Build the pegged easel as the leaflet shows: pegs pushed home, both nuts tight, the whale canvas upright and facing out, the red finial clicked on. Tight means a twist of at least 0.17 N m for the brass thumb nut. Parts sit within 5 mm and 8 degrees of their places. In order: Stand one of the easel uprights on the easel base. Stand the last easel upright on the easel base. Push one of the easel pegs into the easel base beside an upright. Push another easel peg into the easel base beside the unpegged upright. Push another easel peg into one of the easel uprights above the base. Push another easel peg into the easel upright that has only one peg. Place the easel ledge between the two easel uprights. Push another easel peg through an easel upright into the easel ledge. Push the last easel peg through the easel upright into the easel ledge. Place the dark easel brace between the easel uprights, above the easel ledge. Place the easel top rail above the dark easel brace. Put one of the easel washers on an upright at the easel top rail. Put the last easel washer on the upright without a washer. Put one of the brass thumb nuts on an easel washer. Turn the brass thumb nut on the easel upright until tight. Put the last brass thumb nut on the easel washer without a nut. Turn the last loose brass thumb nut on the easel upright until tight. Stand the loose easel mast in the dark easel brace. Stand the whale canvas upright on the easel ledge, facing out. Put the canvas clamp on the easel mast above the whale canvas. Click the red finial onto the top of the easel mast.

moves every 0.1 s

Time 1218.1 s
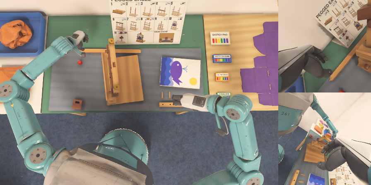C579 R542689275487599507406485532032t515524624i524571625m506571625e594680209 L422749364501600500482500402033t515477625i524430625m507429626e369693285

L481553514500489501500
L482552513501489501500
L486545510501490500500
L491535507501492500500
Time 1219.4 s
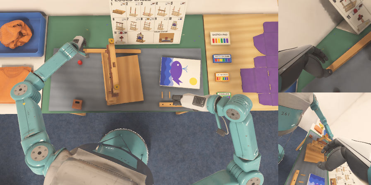C579 R543689275487599507406485532032t515524624i524571625m506571625e594680209 L415772370500600500499500400033t515477625i524430625m507429626e376704286

hold
hold
hold
L499510499501500501500
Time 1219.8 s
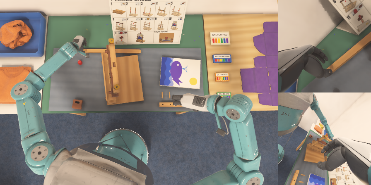C579 R543689275487599507406485532032t515524624i524571625m506571625e594680209 L415772370500600500499500400033t515477625i524430625m507429626e377704286

L499520499
L499524499
L499519500
L500512500
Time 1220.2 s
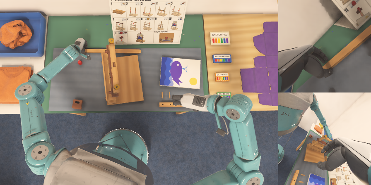C579 R543689275487599507406485532032t515524624i524571625m506571625e594680209 L415779370500600500499500400033t515477625i524430625m507429626e379708286

hold
hold
Lt500496500i500502500m500504500
Lt500494500i500504500m500506500
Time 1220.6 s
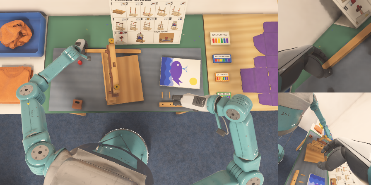C579 R542689275487599507406485532032t515524624i524571625m506571625e594680209 L414781370500600500499500400032t515477625i524430625m507430626e379708286

Li500504500
Lt500494499i500504500m500506499
Lt500494499i500505500m500506499
Lt500495500m500503500
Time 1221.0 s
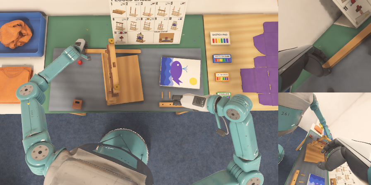C579 R543689275487599507406485532032t515524624i524571625m506571625e594680209 L415781370500600500499500400022t515472625i524435625m507436626e379708286

Lt499500500i500505500m499500500
Lt500492498i499503499m499504498
Lt501483494i499507497m499509496
Lt502475491i498510496m499512495
hold
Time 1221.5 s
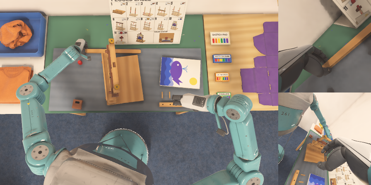C579 R543689275487599507406485532032t515524624i524571625m506571625e594680209 L415781370500600500499500400019t515470624i524437625m506437625e379708286

Li498511497m500512495
L493499500
L480499501e491493498
L465498501
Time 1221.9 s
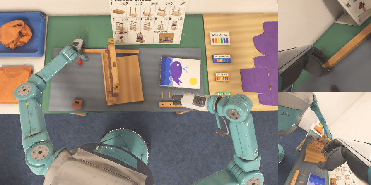C579 R543689275487599507406485532032t515524624i524571625m506571625e594680209 L409781370499600501499501400018t515470624i523437625m507437625e378707286

L454498500
L448500499
L447500500
L452500501
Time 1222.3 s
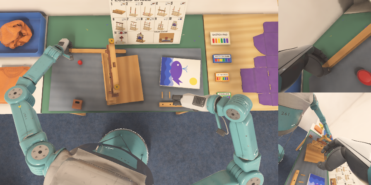C579 R542689275487599507406485532032t515524624i524571625m506571625e594680209 L388781370500600500499500400018t515470624i523437625m507437625e370705282

L461501500
L475501500
L489501500
hold
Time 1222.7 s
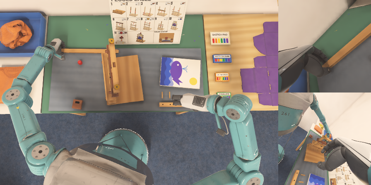C579 R543689275487599507406485532032t515524624i524571625m506571625e594680209 L379781370500600501499501400018t515470624i523437625m507437625e368704280

hold
L500500500
hold
L499492500500500503500t502479493
L497478500500500508500
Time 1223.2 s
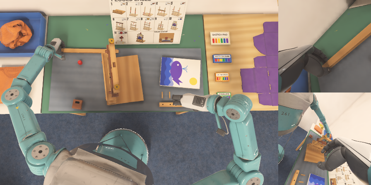C579 R543689275487599507406485532032t515524624i524571625m506571625e594680209 L379779370497600501499500400018t515470624i523437625m507437625e367704280

L496464500500500512500t502480494i499510497m499511496
L496454500500500515500
L498450500500500517500
L502450501500500518500t502480494i499509497e498480504
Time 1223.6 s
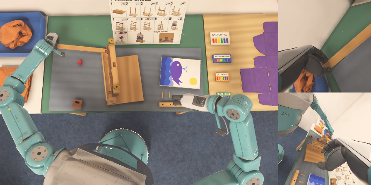C579 R542689275487599507406485532032t515524624i524571625m506571625e594680209 L377760370475597501499501400019t515471624i524437625m507437625e363696279

L505451501500500518500
L508451500499500518500
L512453499499500518500
L515454500500500518500
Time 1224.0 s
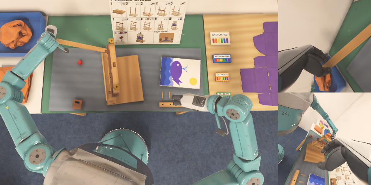C579 R542689275487599507406485532032t515524624i524571625m506571625e594680209 L380740370451587501499501400019t515471624i524437625m507437625e365690282

L518457500500500518500
L521459500500500518500
L523461500500500518500e524489517
L525463500500499518500e527487517
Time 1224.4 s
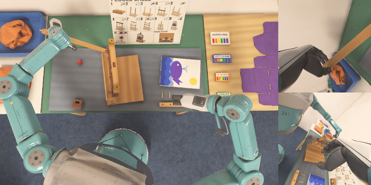C579 R542689275487599507406485532032t515524624i524571625m506571625e594680209 L388722370430572502499501400019t515471624i524437625m507437625e373686288

L527466500500499518500
L530469500499500518500
L532473500499500518500
L533475500500500518500
